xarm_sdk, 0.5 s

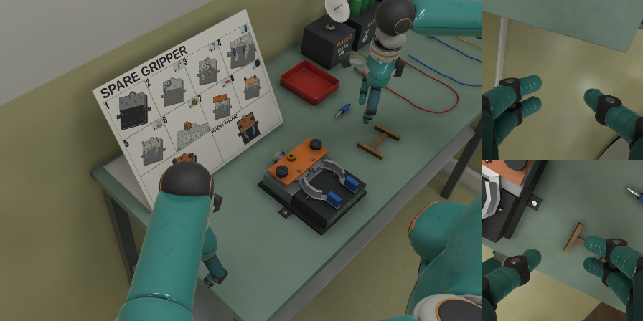R 448 -230 158, 0 0 -100, 56 -83 0, 40, tips 0 -29 145, 12 28 146, -12 28 147. L 420 307 139, 0 0 -100, -98 -22 0, 40, tips 0 29 145, 12 -28 147, -12 -28 146. Base. Camera 79 566 915, 45 -48 -75, -71 -71 3
right.set_servo_cartesian([448.3, -230.0, 158.1, 179.9, -0.1, 34.0])
right.set_gripper_position(271)
right.move_thumb(0.0, -29.2, 145.1)
right.move_index(11.5, 28.3, 146.3)
right.move_middle(-11.5, 27.9, 146.9)
left.set_servo_cartesian([420.2, 307.1, 138.7, -179.9, 0.1, -77.5])
left.set_gripper_position(269)
left.move_thumb(0.0, 29.2, 145.1)
left.move_index(11.5, -27.6, 146.5)
left.move_middle(-11.5, -28.1, 146.3)
base.move(0.0, 0.0, 0.0)

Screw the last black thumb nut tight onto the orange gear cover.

finish()
